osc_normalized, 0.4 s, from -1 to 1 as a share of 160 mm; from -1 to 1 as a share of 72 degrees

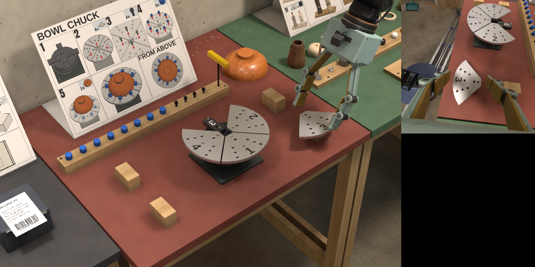R 541 90 83, -8 47 -88, 99 16 0, 114. Camera -531 977 1192, 67 -34 -65, -47 -88 -3

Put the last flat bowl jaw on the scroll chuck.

[-0.004, -0.006, -0.025, 0.000, 0.000, 0.000, -0.29]
